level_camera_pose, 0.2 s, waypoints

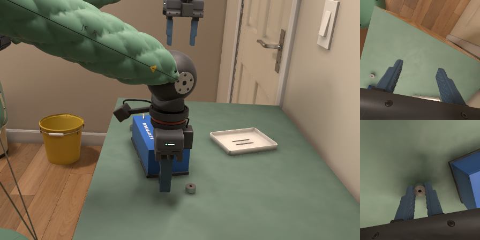R -3 386 636, 0 100 0, -10 0 100, 19. L 17 213 1151, -1 100 0, 96 1 28, 60. Camera 416, 3 38 93, 100 -7 0
R499597409500600500490500600019 L504553538499600500596501528060

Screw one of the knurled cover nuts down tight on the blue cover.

R499591409500600500488499599013
